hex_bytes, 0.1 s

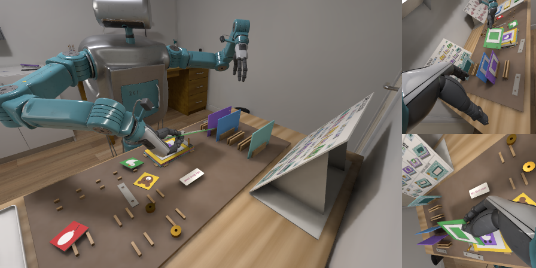R -61 307 494, 52 17 83, 33 86 -38, 0, tips 16 41 124, 23 54 125, 4 53 125. L 181 200 881, 0 100 0, -9 0 100, 96, tips 15 12 123, 21 -106 124, 4 -106 125. Base. Camera 1230, 2 52 86, 100 -4 0

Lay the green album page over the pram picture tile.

78F7FF7C483E80E8DCFFF800800800800800800800800800800800800800800800000800800800800800800800800800800800800
